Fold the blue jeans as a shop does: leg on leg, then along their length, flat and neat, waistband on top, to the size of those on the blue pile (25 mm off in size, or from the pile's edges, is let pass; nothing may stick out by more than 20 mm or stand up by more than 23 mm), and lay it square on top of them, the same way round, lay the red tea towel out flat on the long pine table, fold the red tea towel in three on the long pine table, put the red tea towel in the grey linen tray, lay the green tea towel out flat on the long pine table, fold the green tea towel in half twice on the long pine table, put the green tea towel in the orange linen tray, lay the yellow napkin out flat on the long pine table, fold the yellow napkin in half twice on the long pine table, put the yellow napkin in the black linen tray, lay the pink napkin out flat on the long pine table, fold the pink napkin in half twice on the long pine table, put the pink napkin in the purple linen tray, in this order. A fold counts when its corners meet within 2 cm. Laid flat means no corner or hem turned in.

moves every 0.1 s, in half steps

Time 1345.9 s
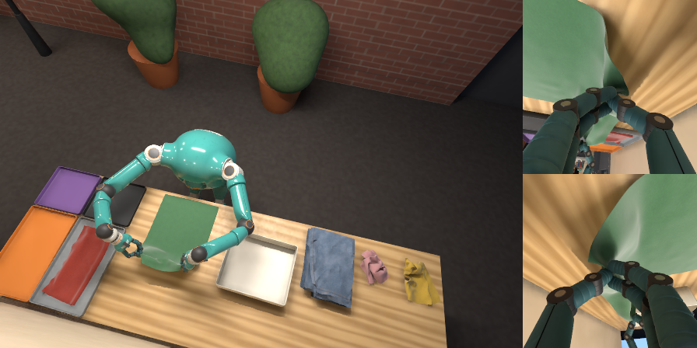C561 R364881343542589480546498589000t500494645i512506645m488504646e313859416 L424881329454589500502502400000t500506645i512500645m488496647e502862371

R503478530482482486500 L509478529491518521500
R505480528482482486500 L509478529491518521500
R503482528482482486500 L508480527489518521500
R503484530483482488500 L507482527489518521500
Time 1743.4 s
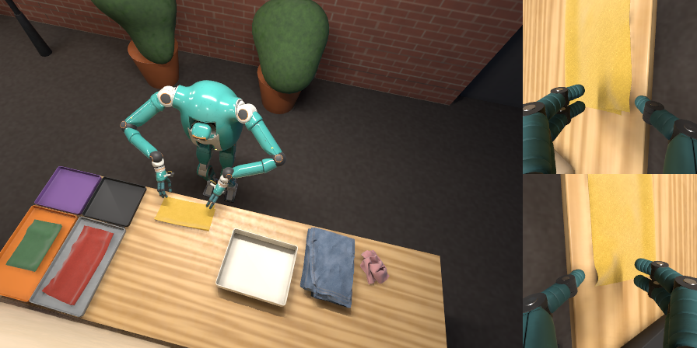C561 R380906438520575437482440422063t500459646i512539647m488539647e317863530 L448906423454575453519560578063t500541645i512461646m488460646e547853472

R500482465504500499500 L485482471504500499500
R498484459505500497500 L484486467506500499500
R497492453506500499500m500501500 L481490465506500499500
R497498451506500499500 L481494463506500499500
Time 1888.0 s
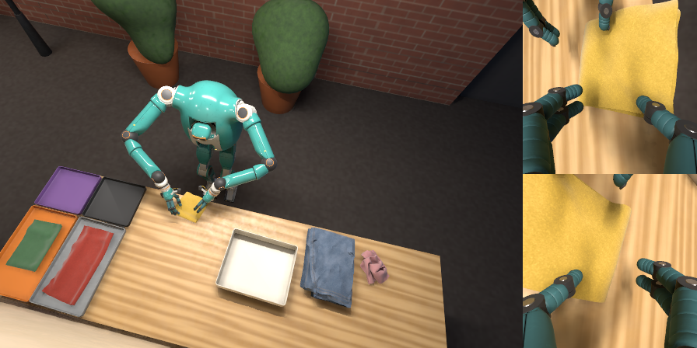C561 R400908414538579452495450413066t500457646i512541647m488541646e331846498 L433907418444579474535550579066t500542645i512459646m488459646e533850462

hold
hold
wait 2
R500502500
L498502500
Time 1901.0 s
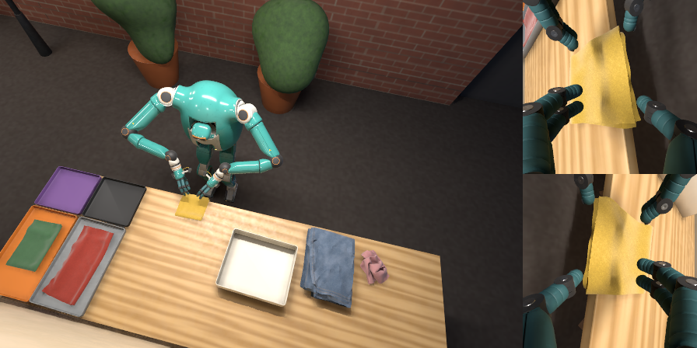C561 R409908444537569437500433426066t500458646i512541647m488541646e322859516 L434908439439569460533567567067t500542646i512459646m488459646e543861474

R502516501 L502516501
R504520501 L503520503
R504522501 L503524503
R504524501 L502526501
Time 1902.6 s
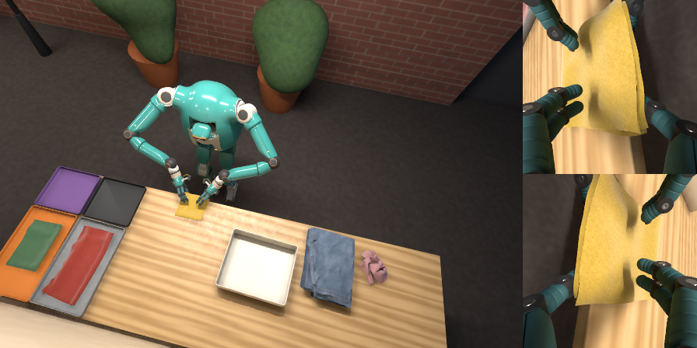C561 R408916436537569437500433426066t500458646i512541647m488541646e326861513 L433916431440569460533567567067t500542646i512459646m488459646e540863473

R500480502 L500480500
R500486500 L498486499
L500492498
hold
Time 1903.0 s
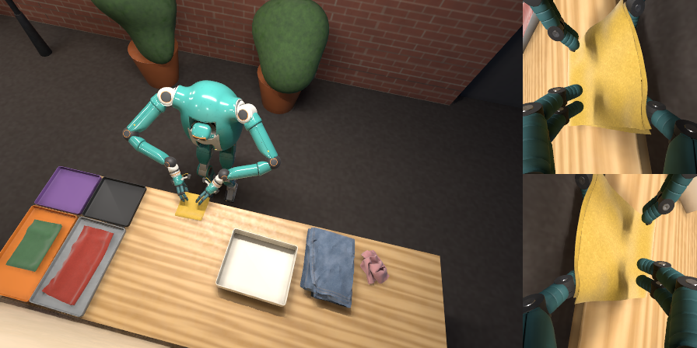C561 R408913436537569437500433426066t500458646i512541647m488541646e325859513 L433913431439569460533567567067t500542646i512459646m488459646e540861472

hold
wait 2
R499502504t500508500i500492500m500492500 L501504504t500492500i500509500m500508500
R498504511t500512500i500488500m500488500 L504506509t500488500i500512500m500512500
R499502513t500512500i500488500m500488500 L505504511t500488500i500512500m500512500
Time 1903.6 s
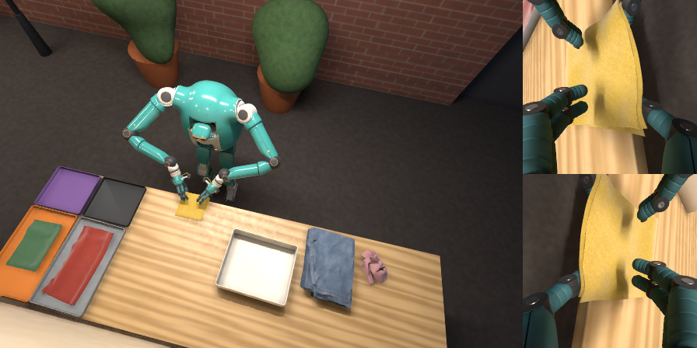C561 R408914438537569437500433426050t500466646i512533647m488533647e324860514 L434914432439569460533567567050t500534646i512467646m488467646e541862472

R500500510t500503500i500498500m500498500 L505500511t500497499i500502500m500502500
R501498506t500511497i500491498m500491498 L502498508t500489498i500508499m500508499
R501496504t500503500i500498500m500498500 L501498504t500498500i500501500m500501500
R500492500t500512497i500491498m500491498 L500494500t500489498i500508499m500508499
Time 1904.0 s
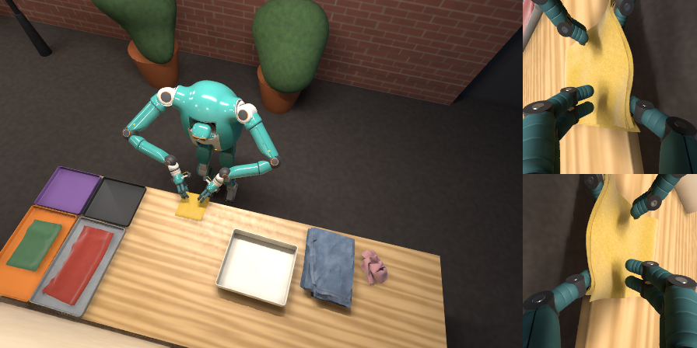C561 R408913439537569437500433426036t500474645i512527646m488527646e324860514 L434913433439569460533567567037t500527645i512473646m488472646e541862473

R499490496t500499501i500499501m500499501 L499490496t500500501i500502501m500502501
R500492492t500505499i500495500m500495500 L498492492t500494499i500505499m500505499
R499496488t500496501i500502501m500502501 L498496490t500503501i500499500m500499500
Rt500497501 L498498492i500499500m500499500
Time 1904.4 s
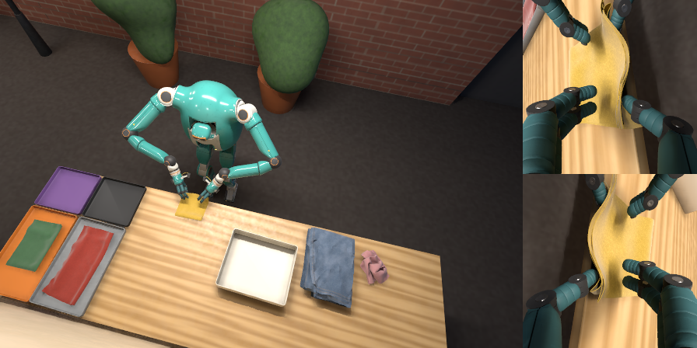C561 R408912437537569437500433426031t500476644i512524646m488524646e324859513 L434912432439569460533567567031t500524645i512476646m488476646e541861472

Lt500504501i500498501
hold
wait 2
Rt500505500i500495500m500496500 L500502502t500495500i500505500m500504500
R500502502
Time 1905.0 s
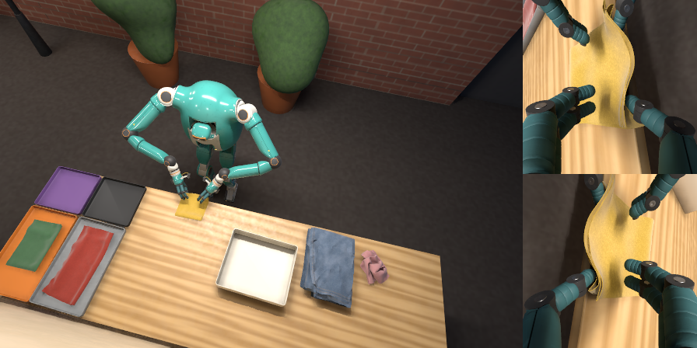C561 R408912437537569437500433426034t500474645i512525646m488525646e324858513 L434912432439569460533567567034t500526645i512475647m488475646e541860472

Rt500505500m500496500 L503502503t500495500i500505500m500504500
R499504504t500505500i500495500m500496500 L503502503t500495500i500505500m500504500
Rt500505500i500496500m500496500 L501504504t500495500i500505500m500504500
R499502502t500505500i500496500m500496500 Lt500495500i500505500m500504500
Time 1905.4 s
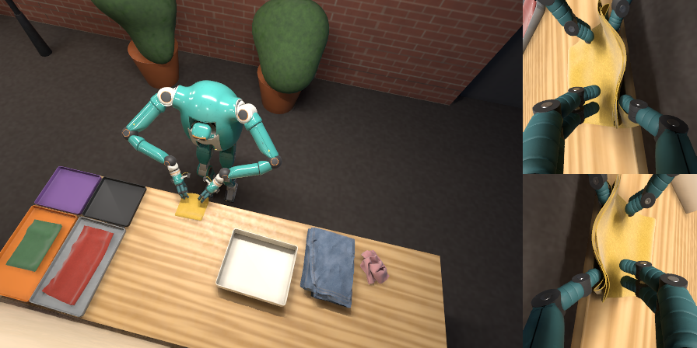C561 R408912438537569438500433426021t500481645i512519646m488520646e324859514 L434912432439569460533567567022t500519645i512481647m488480646e542861472

R499502502t500505500i500495500m500496500 L501502504t500495500i500505500m500504500
R499504504t500505500m500496500 L503502503t500495500i500505500m500504500
R499504504t500505500i500495500m500496500 L503504503t500495500i500505500m500504500
R501504504t500505500i500495500m500496500 Lt500495500i500505500m500504500
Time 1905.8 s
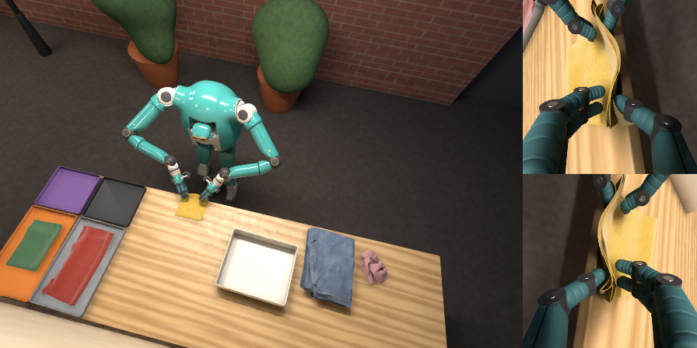C561 R408913439537569437500433426011t500487645i512514646m488515646e324859514 L434913433439569460533567567011t500513645i512487647m488485646e542861473

R501504504t500505500i500495500m500496500 L501502504t500495500i500505500m500504500
Rt500505500i500495500m500496500 L501504504t500495500i500505500m500504500
R499504502t500505500i500495500m500496500 L503504503t500495500i500505500m500504500
R499504504t500505500i500495500m500495500 L502504501t500495500i500506500m500504500
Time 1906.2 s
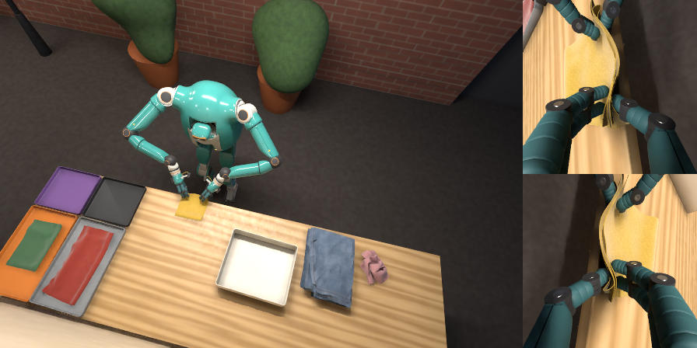C561 R408914439537569437500433426002t500492646i512509647m488511647e324860515 L435913434439569460533567567002t500509646i512491647m488488647e542862473

Rt500506500i500494500m500495500 L500504502t500494499i500506499m500505500
R501502504t500503499i500493499m500494500 L501504504t500498499i500508499m500506500
R499502504t500502498i500492498m500493499 Li500504498m500507499
R499502504t500502498i500496498m500492499 L500502502m500508499
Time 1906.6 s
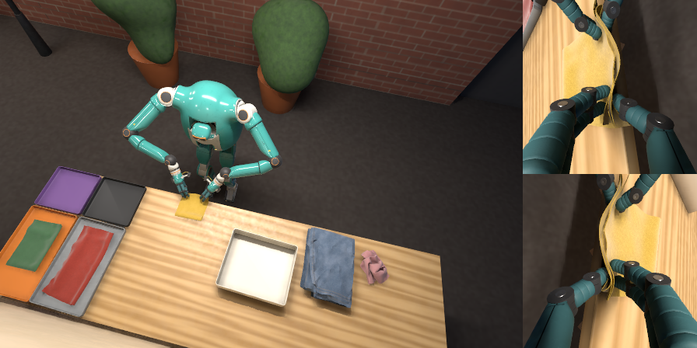C561 R408914440537569437500433426001t500491647i512507648m488509648e323860515 L435914434439569460533567566002t500510647i512493648m488491648e542862474

R500502502m500492498 Li500503498m500508499
Rt500504498i500496498m500497498 Lm500508499
Rt500514494i500488495m500490495 L500500500t500490496i500507497m500507497
Rt500523488i500481491m500483491 Lt500480490i500515493m500514492
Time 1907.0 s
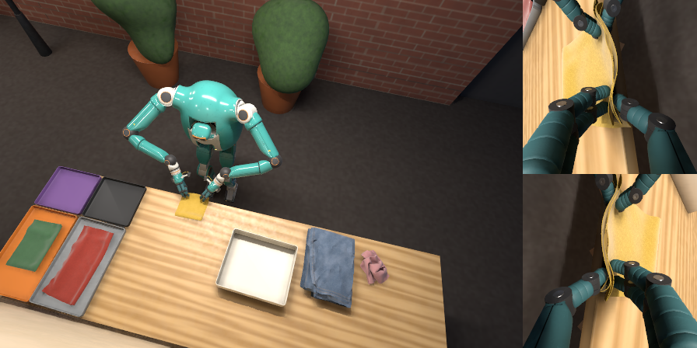C561 R408914440537569437500433426000t500490647i512507647m488508648e323860516 L435914435439569460533567567001t500511647i512493648m488493649e542862474

R500502500t500529483i500476488m500477488 Lt500471484i500522489m500521488
Lt500470482i500523488m500523487
Rt500526484i500479489m500479489
Rt500527484i500478489m500478489
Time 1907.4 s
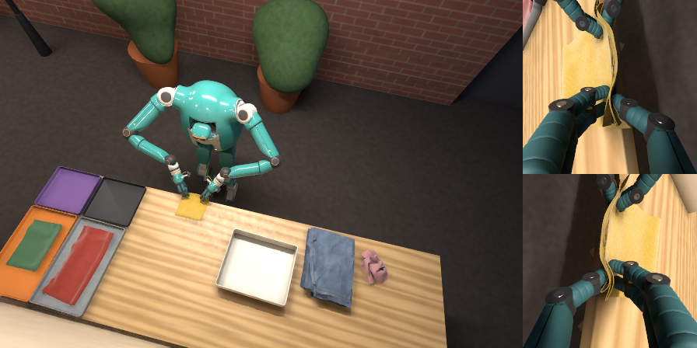C561 R408914440537569437500433426000t500491646i512506647m488507647e323861516 L435914435440569460533567567000t500510647i512493648m488494647e542862474

Rt500528483i500477488m500477488
hold
hold
hold
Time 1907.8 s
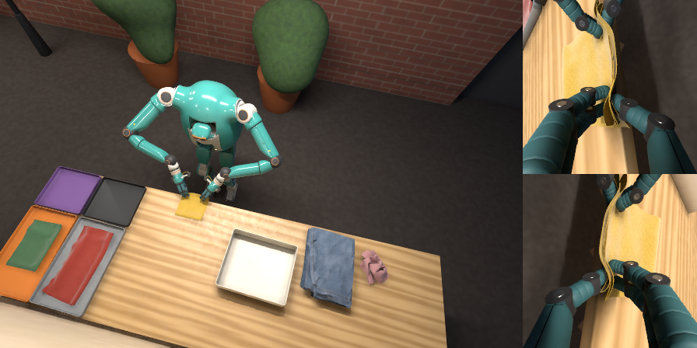C561 R408914440537569437500433426000t500491646i512506647m488507647e323861516 L435914435439569460533567567000t500510647i512493648m488494647e542862474

hold
hold
R499492496 L499492496
R499482494 L500482492
R498470490t500526485i500479490m500479490 L499470488
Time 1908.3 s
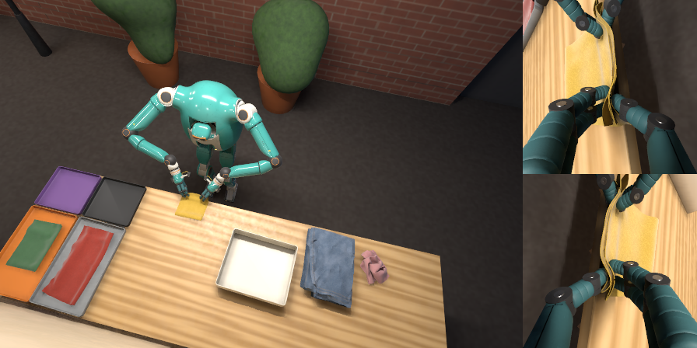C561 R408913440537569437500433426000t500491646i512506647m488507647e323859515 L435912434439569460533567567000t500510647i512493648m488494647e542861473

R497462486t500520489i500484492m500484492 L496460484
R492450477502500500500t500515493i500488495m500489495 L492448475502500500500
R489444472504500499500 L491440469504500499500
R490442465504500499500 L488438466503500497500
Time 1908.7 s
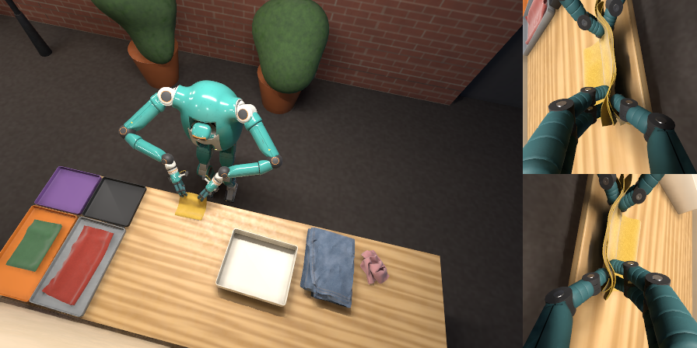C561 R406903436537569438500434425000t500491647i512506648m488507647e322852511 L433902429439569461533566567000t500510647i512493648m488494647e541854468

R491444463506500501500 L487440464505500497500
R490446459506500501500 L488440460506500499500
R491448455506500501500 L490442457506500499500
R493448452506500499500 L491448455505500497500
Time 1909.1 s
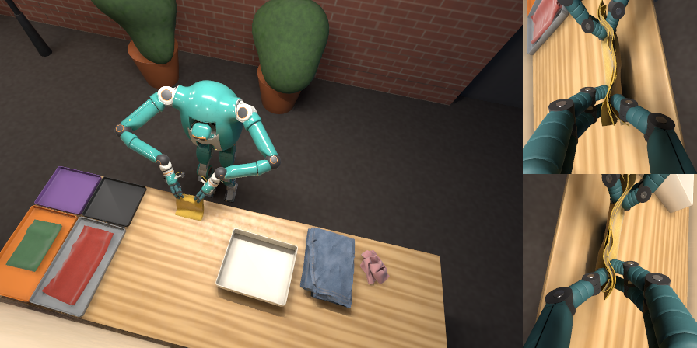C561 R404891427537572441500437422000t500491647i512506648m488507647e322841505 L431889421441572464534563570000t500510647i512493648m488494647e538844462

R493446452506500499500 L491450453505500497500
R490448451506500501500 L490450451505500497500
R488448451506500501500 L490448451507500496500
R487446456508500500500 L489448453507500496500
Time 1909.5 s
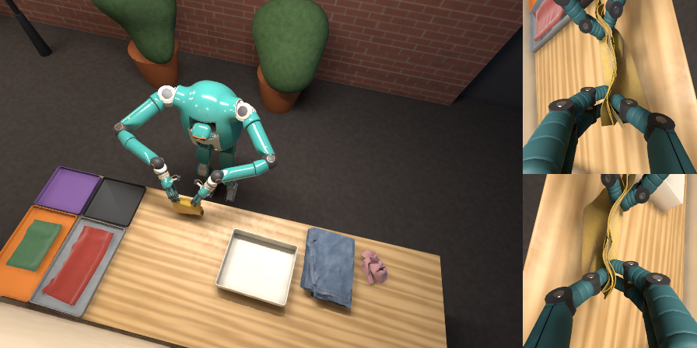C561 R402879416537575445500441419000t500491647i512506648m488507647e326832499 L429878410443575467535559573000t500510647i512493648m488494647e532836457

R489444462508500500500 L488448460505500497500
R493446471506500501500 L493450469505500497500
R497454478506500501500 L497454478506500499500
R497464486 L499464488504500499500
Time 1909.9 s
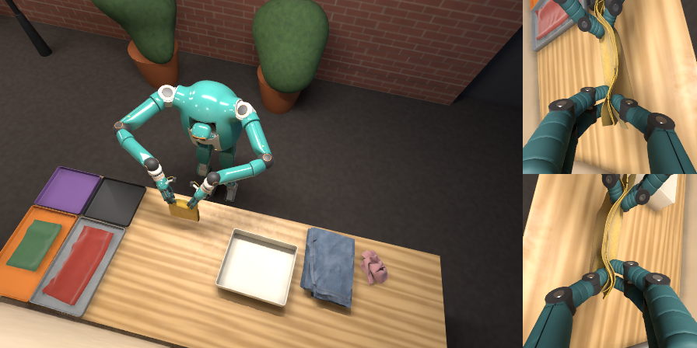C561 R400868410537578449500445416000t500491647i512506648m488507647e329825495 L427867403444578471537555575000t500510647i512493648m488494647e527829454

R499474494502500500500 L499476494501500498500
R498488499502500500500 L500488498
R498496499
hold
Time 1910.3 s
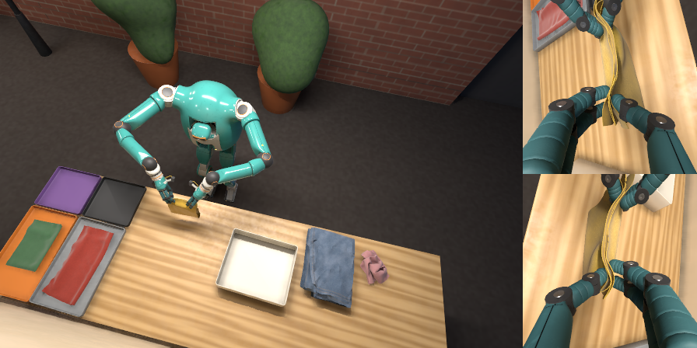C561 R400865409537578450500447415000t500491647i512506648m488507647e330823494 L427864402445579472537554576000t500510647i512493648m488494647e525828453

hold
L500500500502500500500
hold
L500500500
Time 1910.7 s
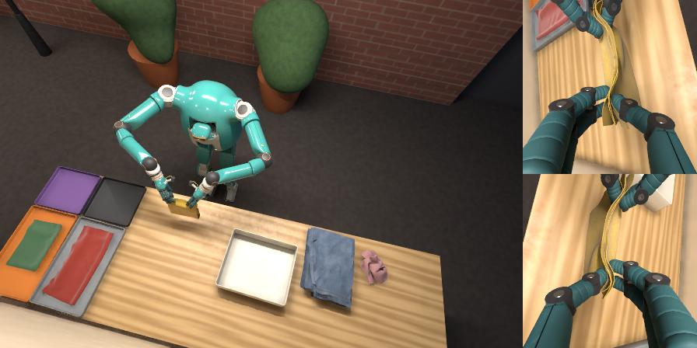C561 R400865409537578450500447416000t500491647i512506648m488507647e330823494 L427864402445579472537553576000t500510647i512493648m488494647e525828453

hold
hold
hold
hold
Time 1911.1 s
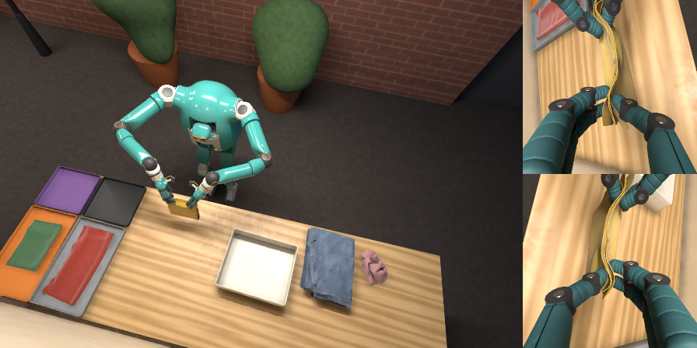C561 R400865409537578450500447416000t500491647i512506648m488507647e330823494 L427864402445579472537553576000t500510647i512493648m488494647e525828453

hold
hold
hold
hold
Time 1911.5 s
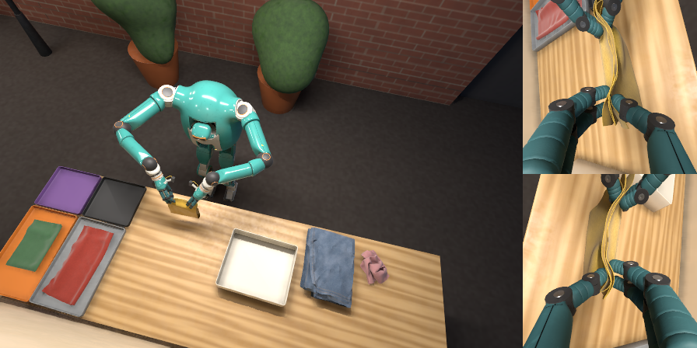C561 R400865409537578450500447416000t500491647i512506648m488507647e330823494 L427864402445579472537553576000t500510647i512493648m488494647e525828453

B500499500
B500497500
B500494500
B500491500
